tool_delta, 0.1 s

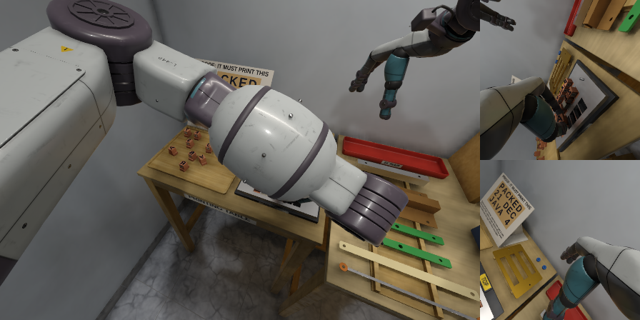R 343 237 459, 0 100 0, -5 0 100, 119, tips 21 -14 152, 30 130 154, 6 130 154. L 117 429 304, -56 79 25, -35 6 -94, 6, tips 21 -39 153, 24 -76 154, 9 -56 80. Base. Head -3 46. Camera 490, 0 72 70, 100 0 0

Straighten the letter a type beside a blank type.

R500501499t500500500i500500500m500500500 L493499498500517499494t501492498i501507498m500500500 B500500500
